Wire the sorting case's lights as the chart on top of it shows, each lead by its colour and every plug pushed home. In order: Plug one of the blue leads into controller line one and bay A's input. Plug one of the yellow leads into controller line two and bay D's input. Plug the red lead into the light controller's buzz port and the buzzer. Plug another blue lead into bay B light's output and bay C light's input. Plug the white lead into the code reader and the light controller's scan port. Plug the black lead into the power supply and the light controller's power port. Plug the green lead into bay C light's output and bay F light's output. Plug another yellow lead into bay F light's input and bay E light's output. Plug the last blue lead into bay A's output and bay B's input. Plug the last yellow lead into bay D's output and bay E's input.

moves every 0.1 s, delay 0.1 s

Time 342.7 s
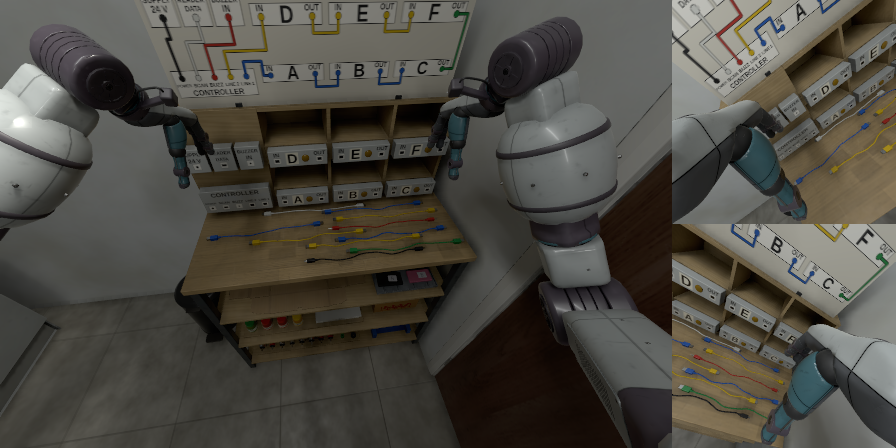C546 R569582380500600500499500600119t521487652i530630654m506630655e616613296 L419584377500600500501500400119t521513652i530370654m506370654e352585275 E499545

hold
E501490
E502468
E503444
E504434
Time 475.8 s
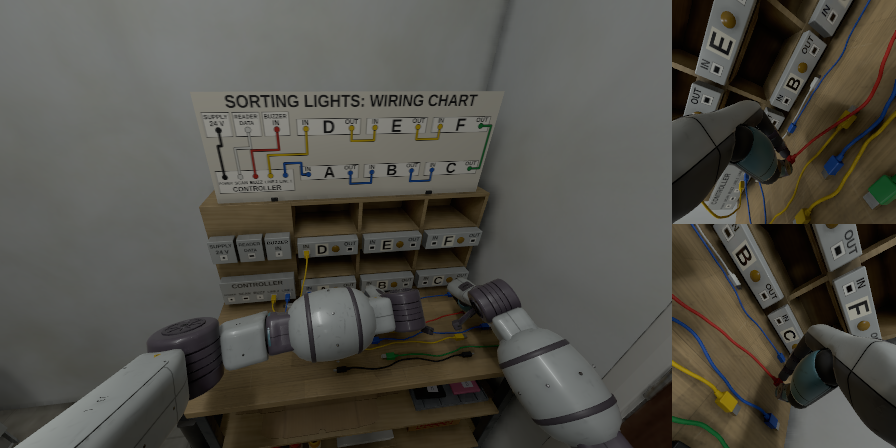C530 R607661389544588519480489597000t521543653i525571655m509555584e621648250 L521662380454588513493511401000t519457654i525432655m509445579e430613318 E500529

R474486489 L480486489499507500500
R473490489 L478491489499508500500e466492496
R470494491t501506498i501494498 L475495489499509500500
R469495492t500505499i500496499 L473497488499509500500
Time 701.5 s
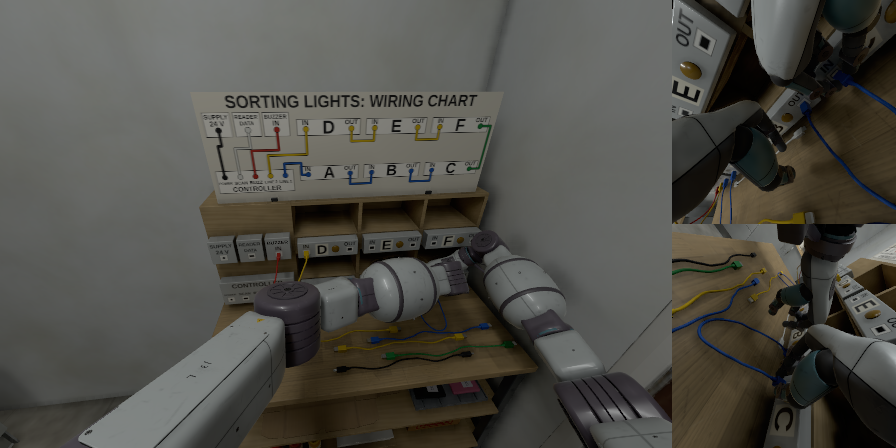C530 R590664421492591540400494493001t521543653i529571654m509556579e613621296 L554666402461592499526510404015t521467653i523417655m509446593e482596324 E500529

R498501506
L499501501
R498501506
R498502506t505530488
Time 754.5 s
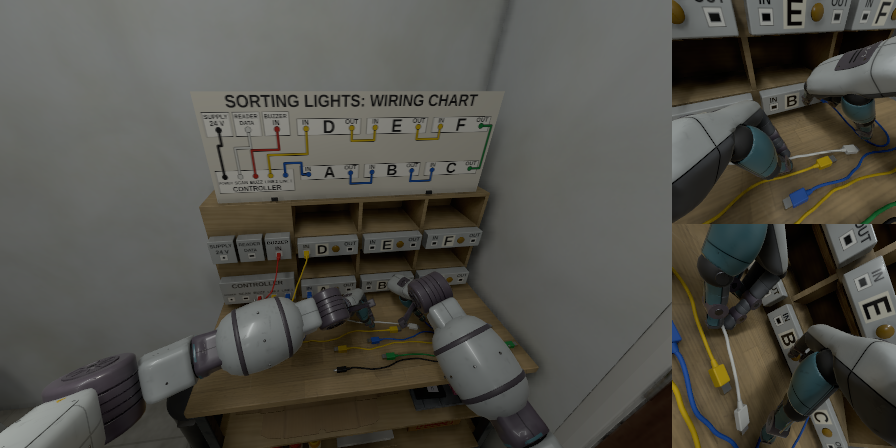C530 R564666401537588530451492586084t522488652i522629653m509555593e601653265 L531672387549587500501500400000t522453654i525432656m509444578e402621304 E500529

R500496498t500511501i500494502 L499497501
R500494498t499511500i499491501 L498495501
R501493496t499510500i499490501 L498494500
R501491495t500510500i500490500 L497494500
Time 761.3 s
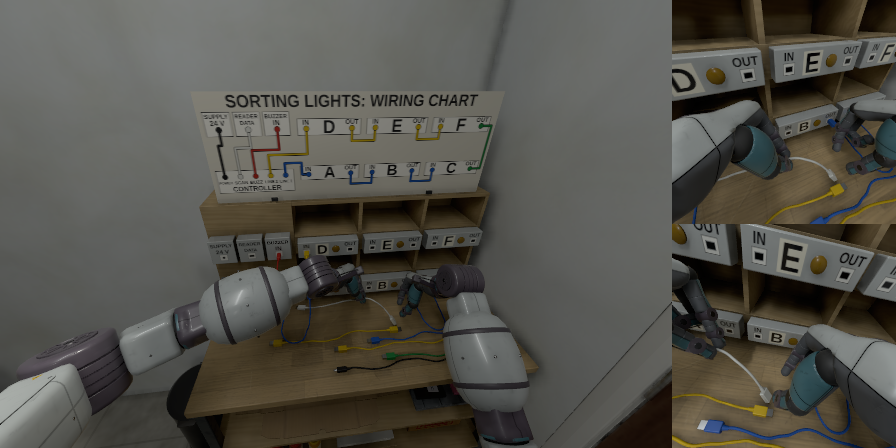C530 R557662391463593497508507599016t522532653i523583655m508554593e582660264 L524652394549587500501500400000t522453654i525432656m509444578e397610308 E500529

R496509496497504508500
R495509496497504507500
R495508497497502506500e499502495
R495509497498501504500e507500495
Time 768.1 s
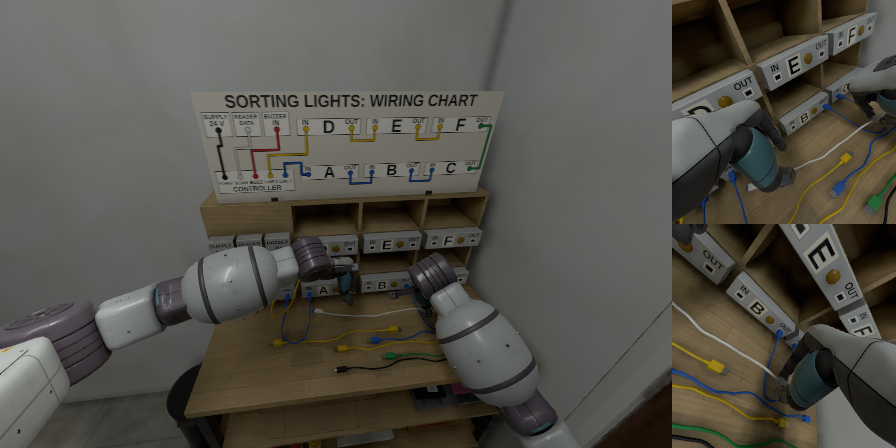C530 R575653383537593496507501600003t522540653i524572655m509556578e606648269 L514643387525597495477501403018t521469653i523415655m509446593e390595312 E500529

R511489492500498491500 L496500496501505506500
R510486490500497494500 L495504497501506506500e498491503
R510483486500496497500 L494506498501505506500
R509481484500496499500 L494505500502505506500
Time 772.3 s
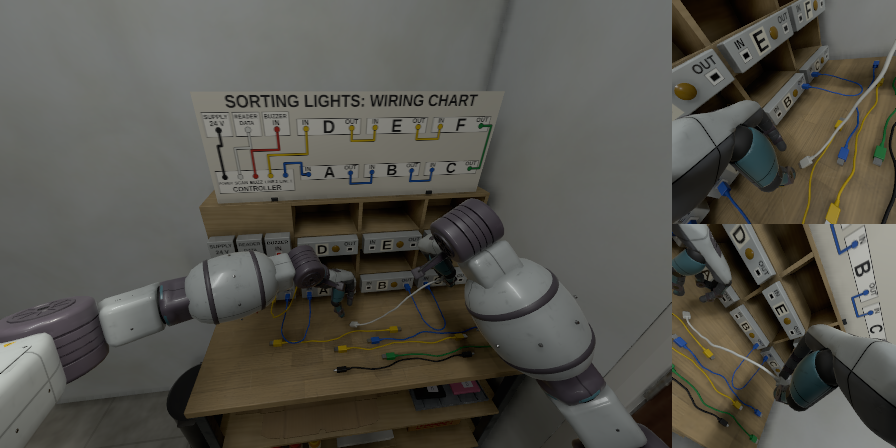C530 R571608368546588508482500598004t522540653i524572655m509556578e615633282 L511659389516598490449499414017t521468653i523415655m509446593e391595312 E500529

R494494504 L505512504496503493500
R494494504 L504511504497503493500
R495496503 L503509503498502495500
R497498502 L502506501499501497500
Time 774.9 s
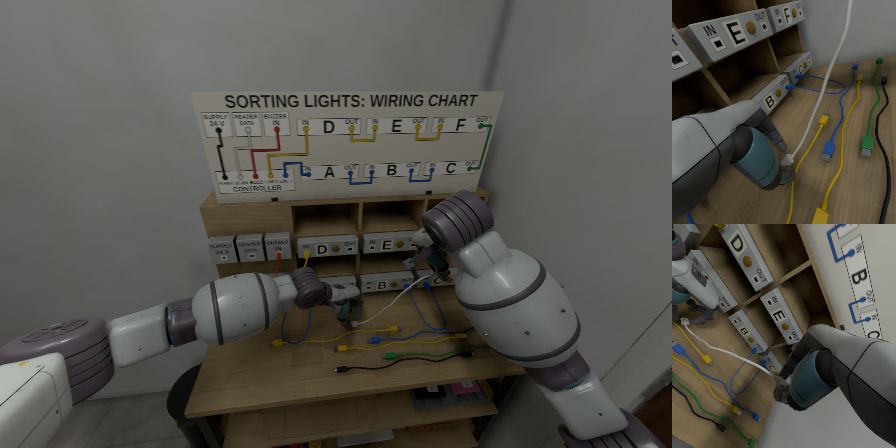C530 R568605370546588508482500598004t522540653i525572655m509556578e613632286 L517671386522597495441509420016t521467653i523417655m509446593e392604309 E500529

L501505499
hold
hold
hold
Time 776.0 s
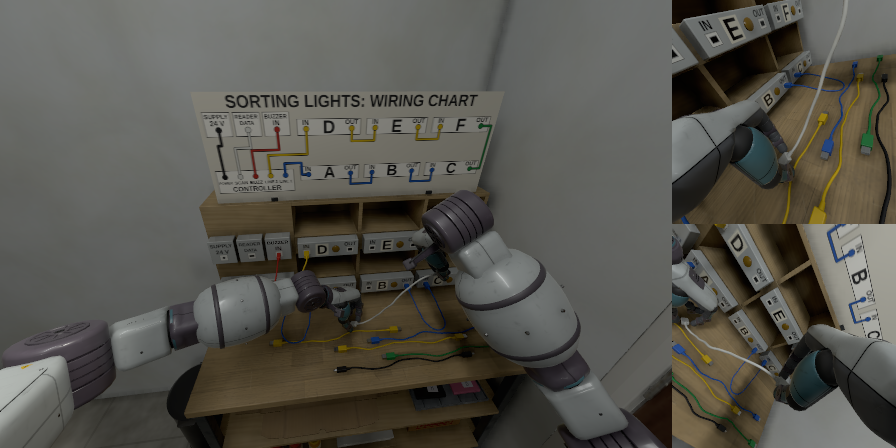C530 R568606370546588508482500598004t522540653i525572655m509556578e613632286 L518672386523597495441509420008t521462653i523422655m509446593e393604309 E500529

Lt500495500i501506500
Lt500495500i501506500
Lt500496499i500505499
Lt501489496i502512495m500500497
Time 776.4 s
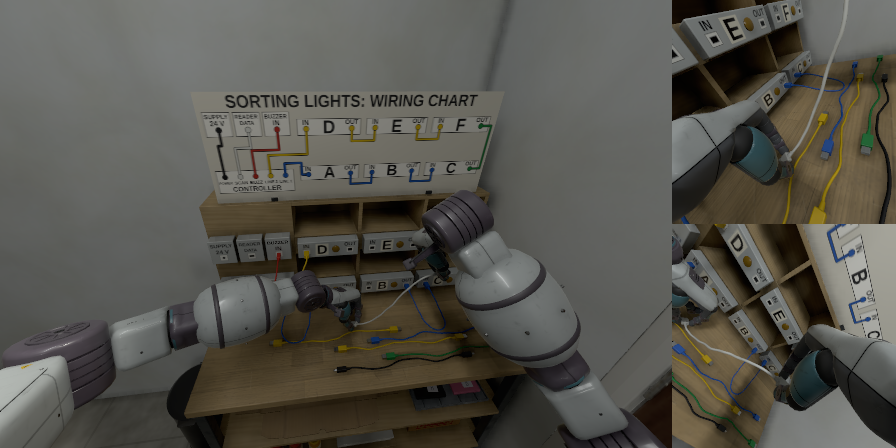C530 R568605370546588508482500598004t522540653i525572655m509556578e613632286 L518672386523597495441509420004t521460654i524425656m509446593e392604309 E500529

Lt502481493i503519492m500501496
Lt503479493i504520492
Lm500500496
Lm500500496
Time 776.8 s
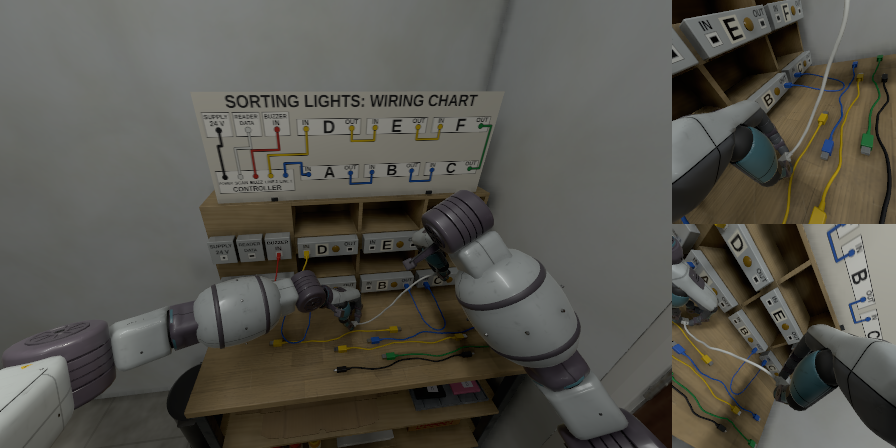C530 R568606370546588508482500598004t522540653i525572655m509556578e613632286 L518672386523597495441509420001t521458653i525427655m509447589e392604309 E500529

Lm500500496
Lm500500496
hold
Lm500500496
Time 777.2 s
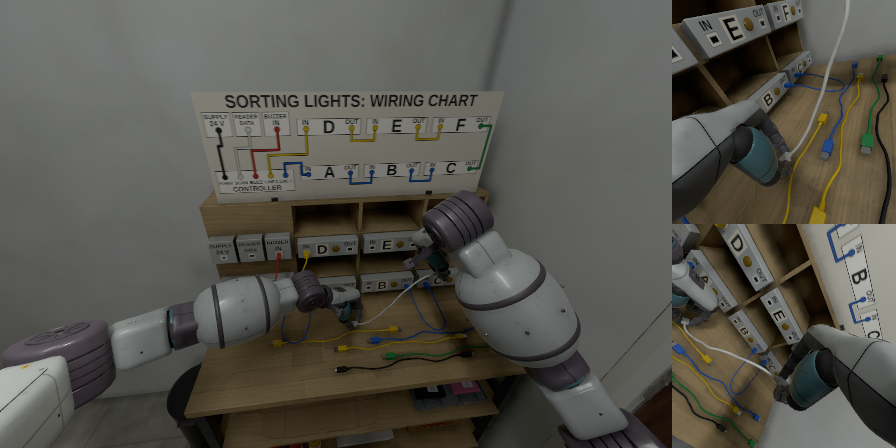C530 R568605370546588508482500598004t522540653i525572655m509556578e613632286 L518672386523597495441509420001t520458653i526427655m509446583e392604309 E500529

hold
Lt505480494m500499497
R500500500500499500500 L501499500500500501500
R500501499 L501497499501500502500
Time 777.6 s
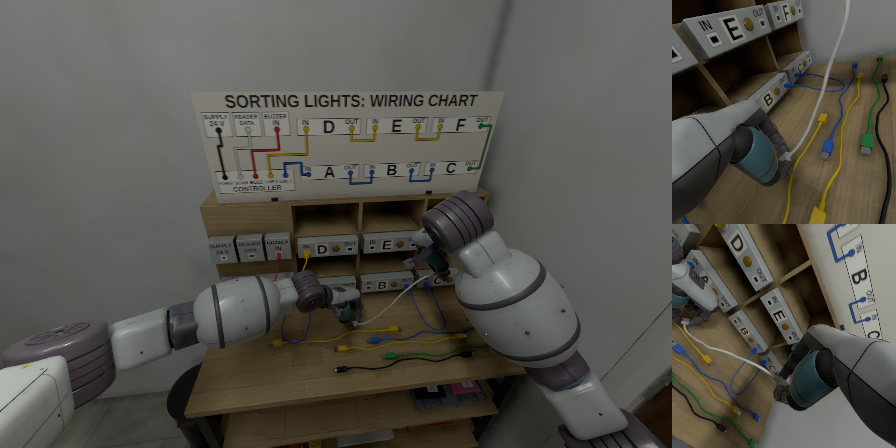C530 R568605370546588509482500598004t522540653i525572655m509556578e613632286 L518672386522597495441509420001t521458653i526427655m509446580e393604309 E500529

R500501498500498500500 L502495498502499503500
R500502498500497500500 L501494497502499504500
R500502497500497500500 L503493496502499504500
R500502497500496500500 L503491496502499505500
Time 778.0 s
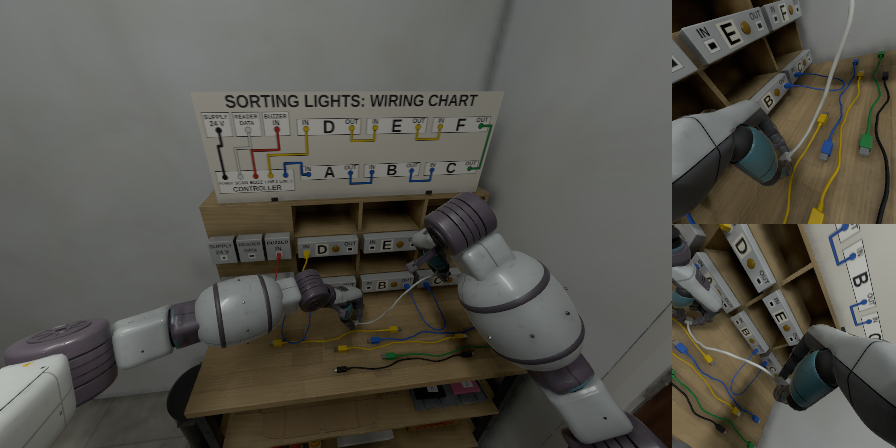C530 R568606369546588510478500598004t522540653i525572655m509556578e614632284 L518670385517598498441509419001t521458653i526427655m509445579e393604309 E500529

R500502498500495500500 L503490495503498506500
R500502498500495500500 L502489496503498508500
R499503496500495501500 L501488494503498508500e504491508
R497503494500494501500 L499486491504498509500
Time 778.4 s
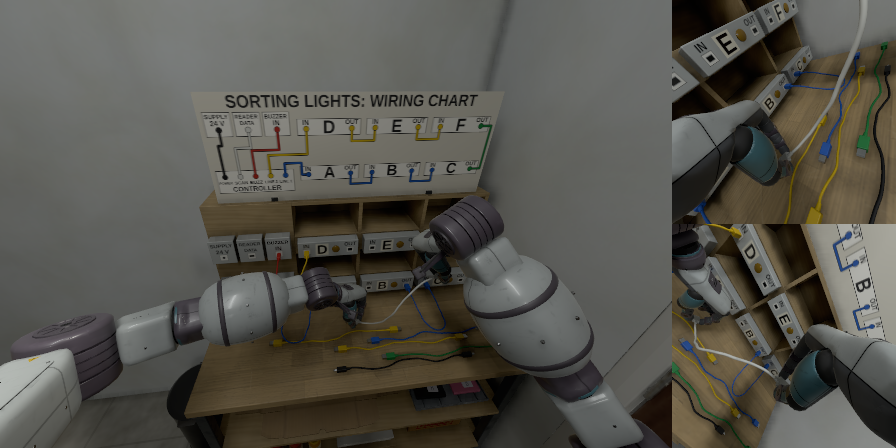C530 R568607368545588514471500596004t522540653i525572655m509556578e616633282 L519665383508600502443506418001t521458653i526427655m509445579e395601312 E500529

R494504493500493500500 L494486485504497510500t506480493i502520493m500499499
R490504492500493500500 L489484481505497510500
R487505491500493500500 L485483478505496511500
R486506490499492500500 L483483476504496512500
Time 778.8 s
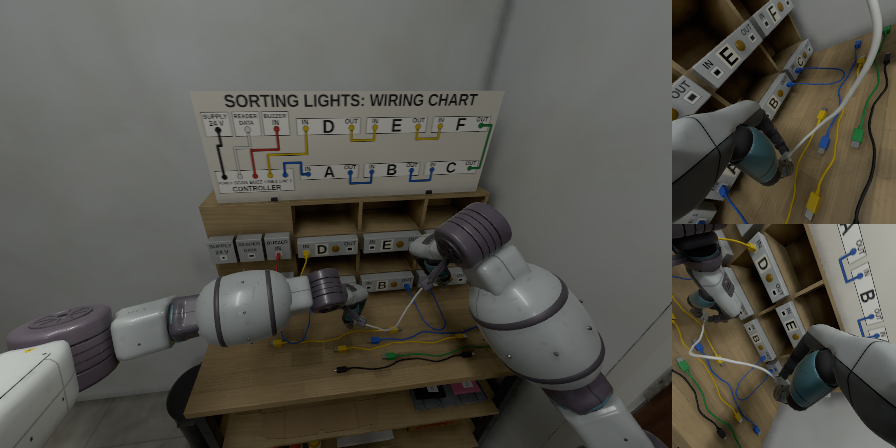C530 R564609365543588518461500592004t522540653i525572655m509556578e617635279 L514659375493599510446505416002t523457653i525426655m509444578e393598312 E500529

R486506489499492500500 L483482476504496513500e498485504
R486505489500492501500 L483482476505495513500
R485505490500492501500 L483482476505495513500
R485506489500492500500 L482484474504495514500
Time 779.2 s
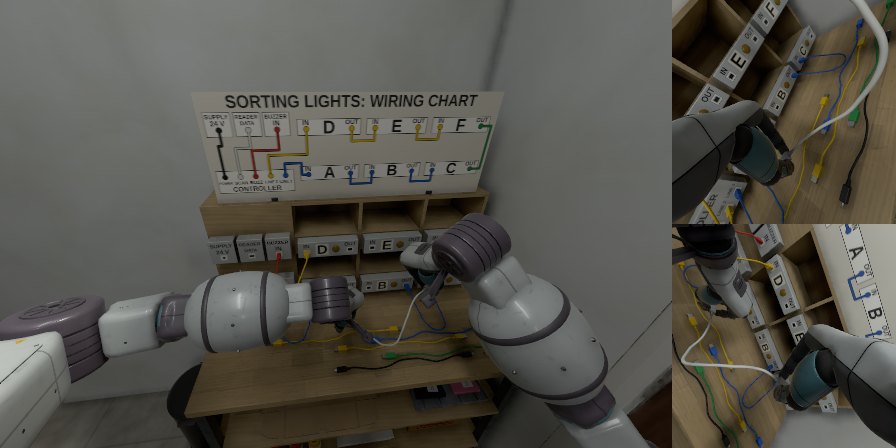C530 R558611361540588523451500587004t522540653i525572655m509556578e617637276 L506651366476596516451502413002t523457653i525426655m509444578e392594313 E500529

R485505489500492500500 L480482476504496513500
R484505490500492500500 L479483477504496512500e500487506
R479503491500492500500 L476486480503496510500
R474501493499492501500 L472488487501497506500t503481493i503521492
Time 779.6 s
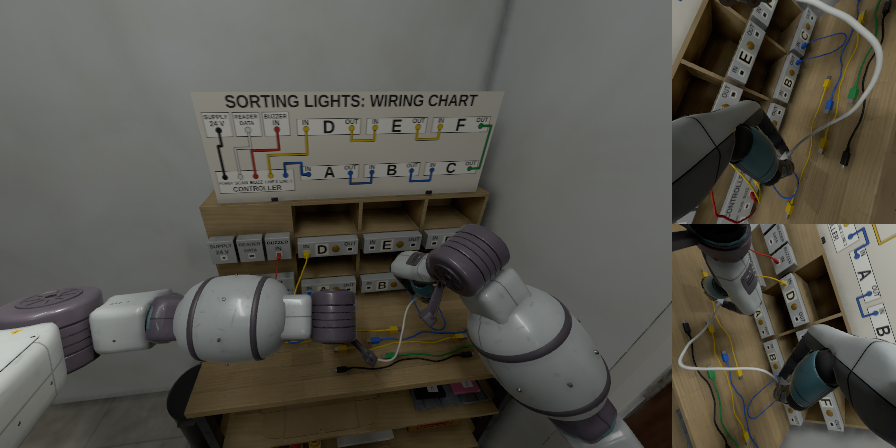C530 R550613356538588528441500580004t522540653i525572655m509556578e615639275 L496644356460589521456501410002t523457653i524426655m509444578e390589314 E500529

R469498495499492501500 L467490492500498503500
R465499496500493500500 L464490494e471487484
R464500496500493500500 L464491494499499501500
R467500496500493500500 L465491494
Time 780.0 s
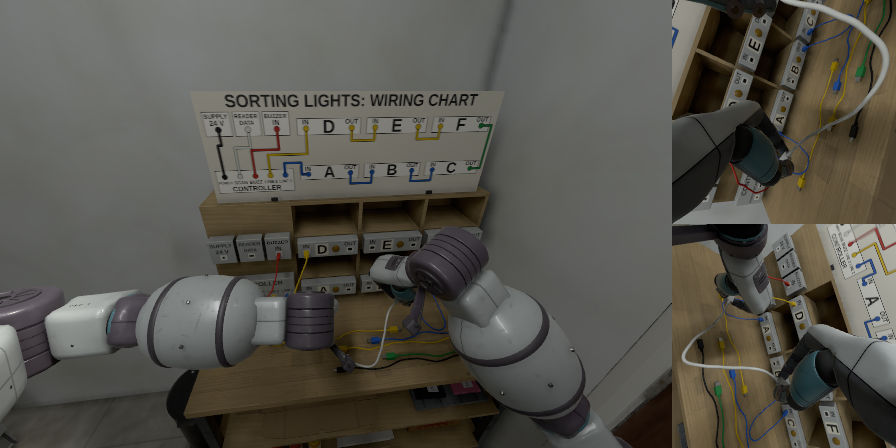C530 R536613355534588532432500573004t522540653i525572655m509556578e609639280 L482639353458588520458501409002t523458653i524426655m509444578e379584308 E500529

R468499496500493500500 L465493494500498500500e469489477
R468498496500493500500 L465493494500498500500
R467497496500493501500 L465493495
R466499496500493501500 L465494494499499500500
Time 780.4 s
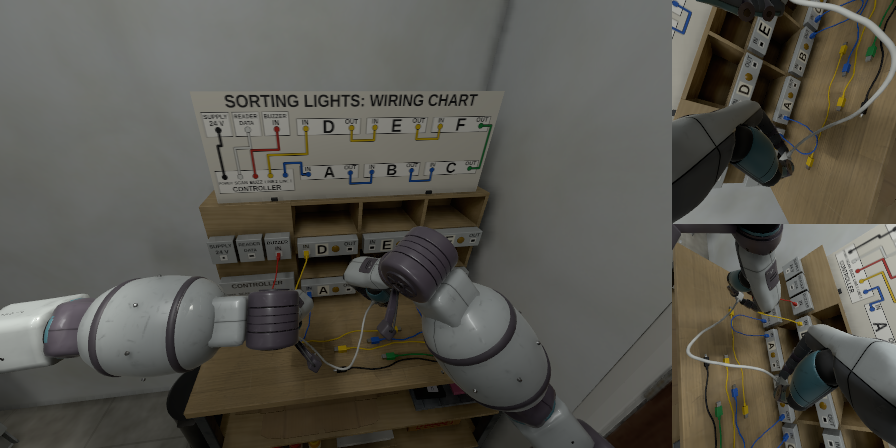C530 R522612353531588535425500566004t522540653i525572655m509556578e600640286 L467636351457588519459500409002t523458653i524426655m509444578e365580297 E500529

R466499496500493500500 L464493494499498500500e472487472
R466498496500492500500 L465492495
R467498496500492501500 L466491495500499500500
R468500496500493501500 L466491494500499500500
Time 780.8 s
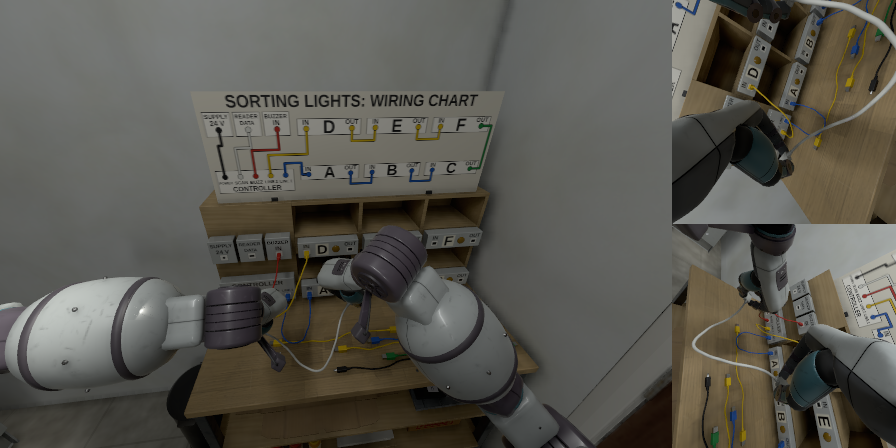C530 R508612352527588538418500557004t522540653i525572655m509556578e591640291 L452633349457589518461500408002t523458653i524426655m509444578e353575285 E500529

R468499496500493500500 L464490494500498500500
R467499495500493500500 L464490495e477484466
R466500497500492500500 L465493498500498500500t502481494
R466500501500492501500 L467495502
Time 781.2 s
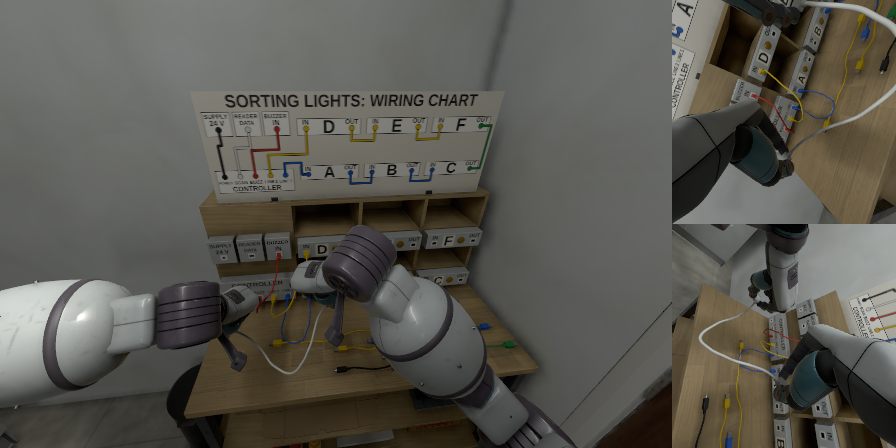C530 R494611350523588541413500548004t522540653i525572655m509556578e583639295 L437629346457588517463500407002t523458653i524426655m509444578e344569270 E500529

R466498505500492501500 L469495506500498500500
R465500506500491500500t502511497i501489496e487487515 L470495508500497500500
R465501508500491500500t502510497i501490497e493482517 L470496508500497500500
R466501509500491501500t502512496i501489496e493483516 L469495509500497500500
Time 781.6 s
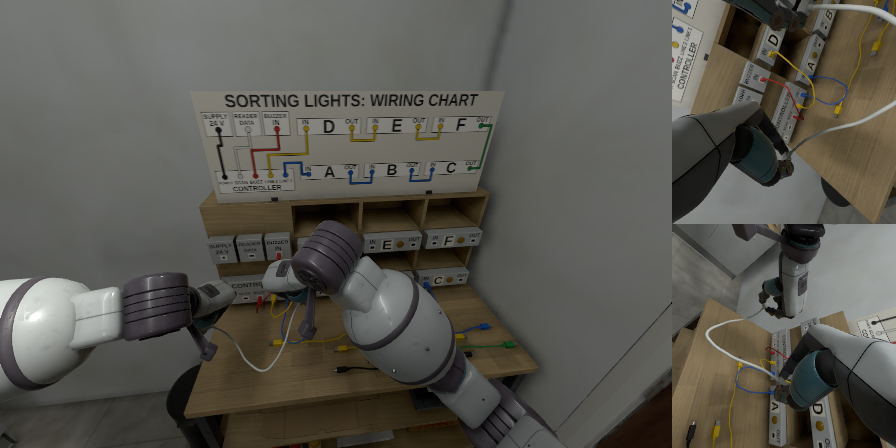C530 R478611353518588544407501537004t522540653i524572655m509556578e576634302 L424627349456588516467500406002t522458653i524426655m509444578e338566260 E500529

R466502508500491501500t502514496i502487496e496481518 L469496509500497500500
R465502507500491501500t503516495i503484494e496479519 L469496508500497500500
R465501508500491501500t503518495i503482494e497474521 L469495509501497500500
R465502507500491501500t503520494i503480493e492479517 L469496510500497500500
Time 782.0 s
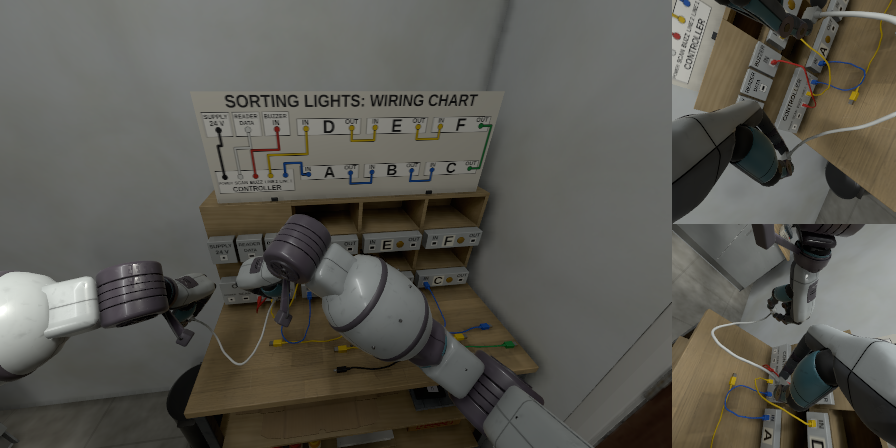C530 R463612357512588545403501525003t523540653i524572655m509556578e573625310 L411625353455588514471500404002t522458653i524426655m509444578e335563252 E500529

R466501508500491501500t503521493i503480492 L470496509500498500500
R466502508500491502500 L471495508500498500500
R466502509500491502500 L471496508500497500500
R468502511500491501500 L473496510500497500500
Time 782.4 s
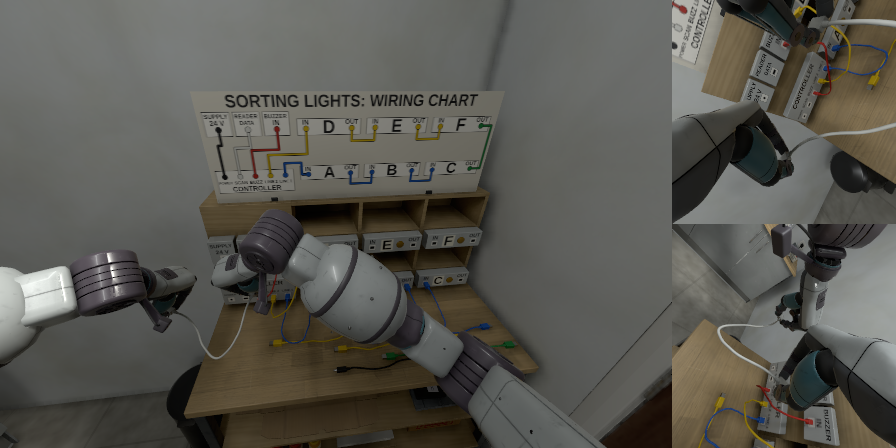C530 R448613360506588546401500513003t523541653i524571655m509556578e565621314 L398624357455589512474500403002t522458653i524427655m509444578e333561246 E500529

R474503517500492501500 L480496513501496500500
R483505524500492501500 L489497516501495500500
R492507530500493501500 L498499519500494500500
R496507534500494501500 L501499521500494501500
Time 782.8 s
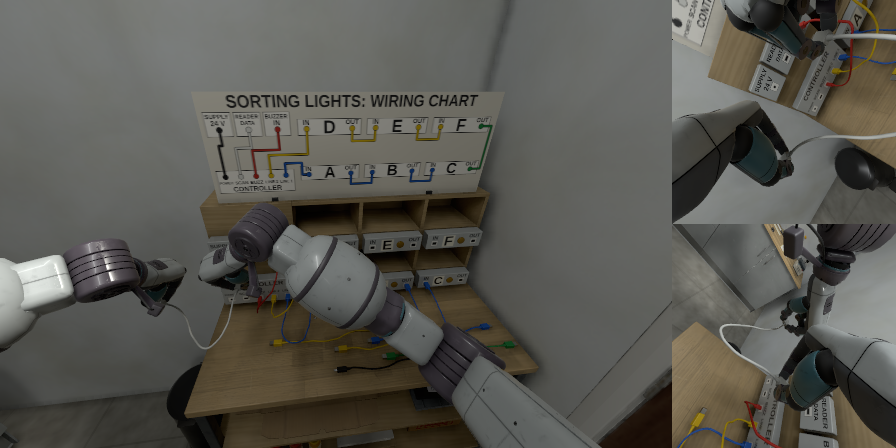C530 R440615370501589547400500502003t523541653i524572655m509556578e560617317 L392623363455589509481500402002t522458653i524427655m509444578e334561249 E500529

R496508536500494501500 L503499521500494501500e508501524
R495507536501494500500 L502498520500494500500
R496505534501494500500 L502498519501494500500
R497507531500495501500 L503502518501493500500
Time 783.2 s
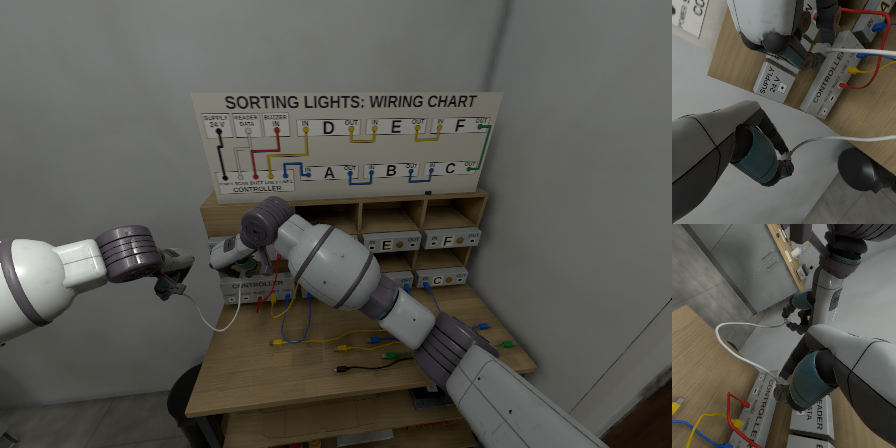C530 R437619385497588546400500493003t523541653i524572655m509556578e557613320 L393623373454589505490500400002t522458653i524427655m509444578e338563259 E500529

R498504524500496501500 L503500515501494500500
R499501512
L501499501
Rt502518494i503482493
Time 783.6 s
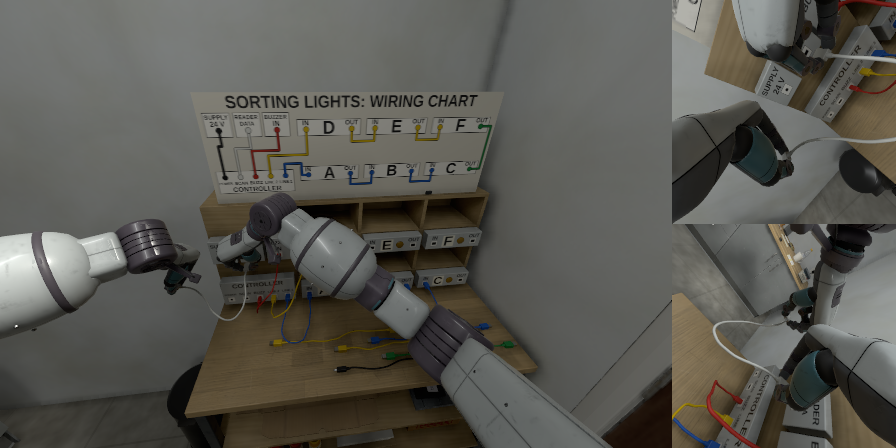C530 R437620391495589546401500489003t523541653i524572655m509556578e555611320 L394623376454589502496501400002t522458653i524427655m509444578e340564263 E500529

Rt501511497i502488496 L500499499
Rt501509498i502491497
hold
R500501501i501491497 L500501501
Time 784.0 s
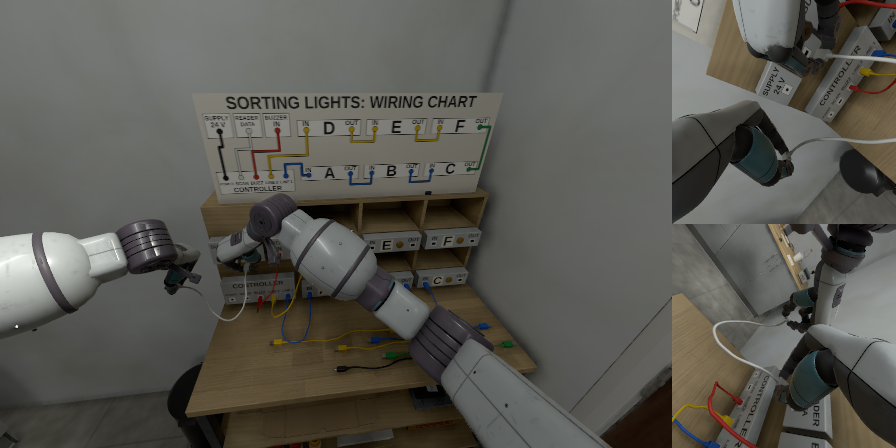C530 R437620391495588546401499489004t522540653i525572655m509556578e556611321 L394623376454589503495501400002t522458653i524427655m509444578e340564264 E500529

L500501501
R500500500
hold
hold
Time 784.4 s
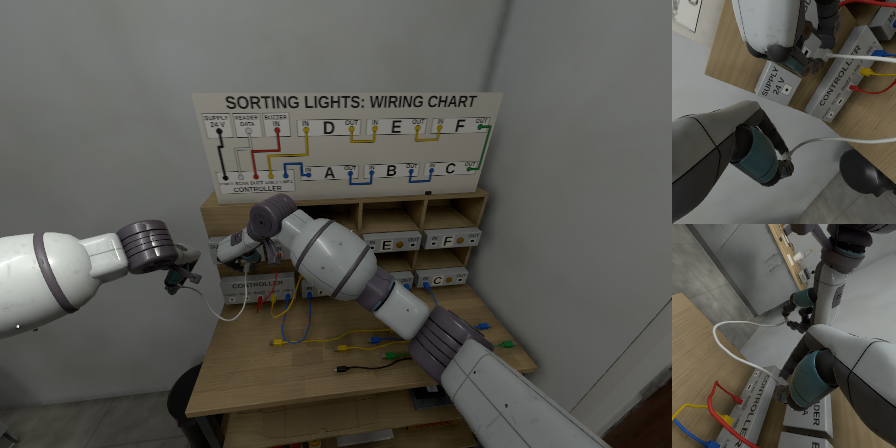C530 R437620391494588546401499489004t522540653i524572655m509556578e556611321 L394623377454589503495501400002t522458653i524427655m509444578e340564264 E500529

R500501505 L503500505501496499500
R501502510 L507500510503491498500
R500502512 L509501513503490497500
R500502511 L509501512503490497500
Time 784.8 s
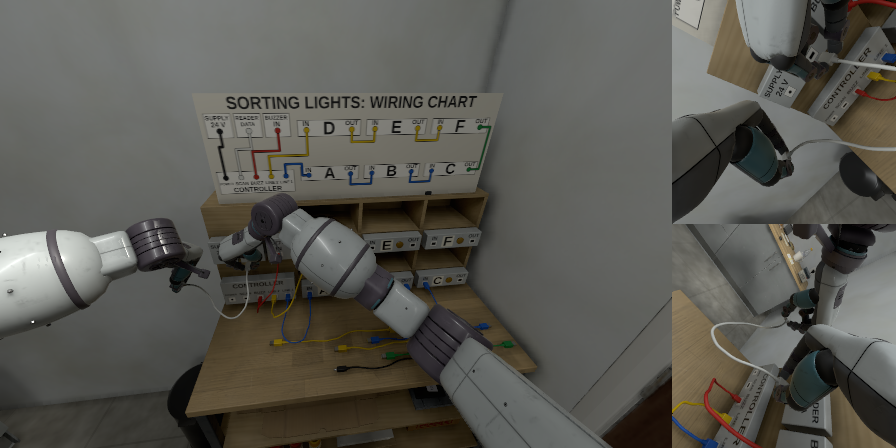C530 R437620395495588546401499489004t522540653i524572655m509556578e555611321 L396623380456590501505504400002t522458653i524427655m509444578e342566269 E500529

R500501509 L509500510503491498500
R500501507 L508500509503492498500e507501516
R500501506 L507500508503493498500
R501502506 L506501507503494499500
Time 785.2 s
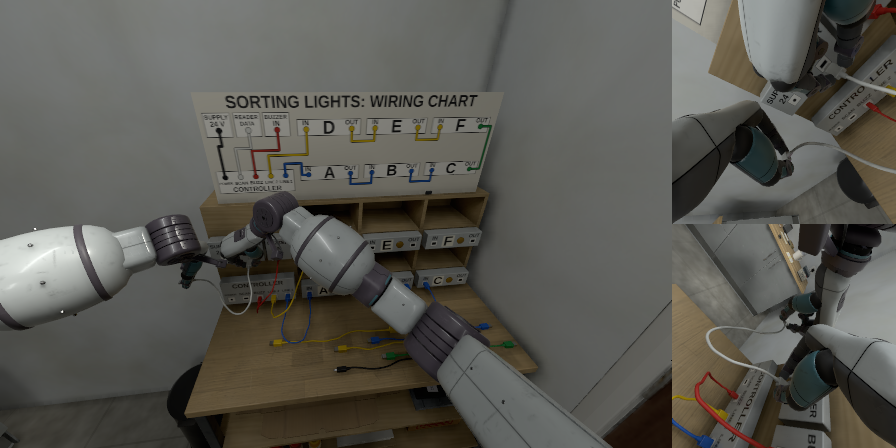C530 R437621397495589546401500489004t522540653i524572655m509556578e553610321 L400623383460591500518507402002t522458653i524427655m509444578e345566274 E500529

R500498506501500500500 L505499507502495499500
R500501504 L504501505501496499500
R500502503 L504501504501496499500
R500500503 L503500503
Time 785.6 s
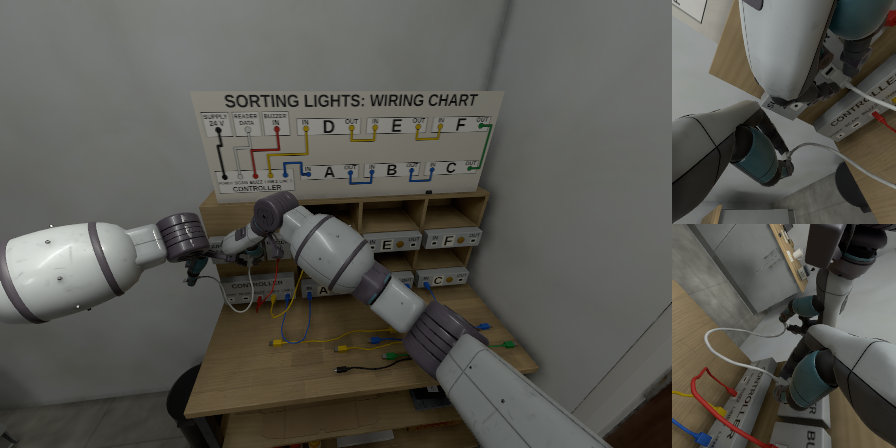C530 R437621399495588547401500489004t522539653i524572655m509556578e553609322 L402623385461592499524509403002t522458653i524427655m509444578e348567278 E500529

L501500502501498500500
R500500501 L500500501
hold
hold
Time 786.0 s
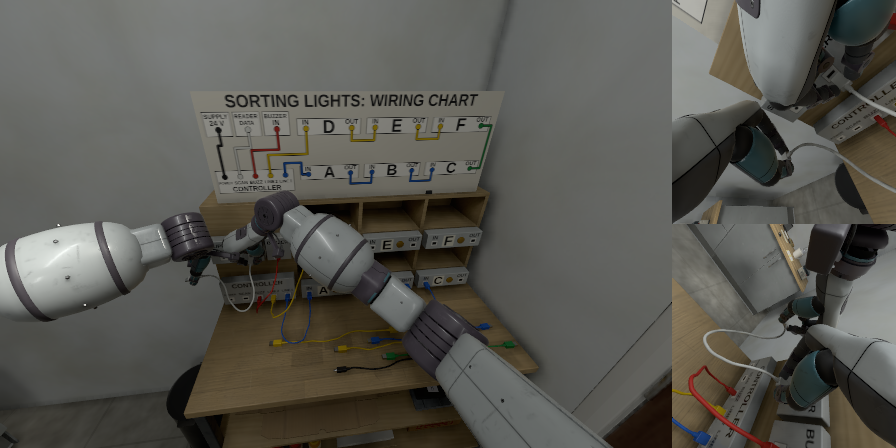C530 R437621400495588547401500489004t522539653i524572655m509556578e553609322 L402623386461592499526510404002t522458653i524427655m509444578e348568279 E500529

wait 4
R500499499
L501499499
hold
L500500500
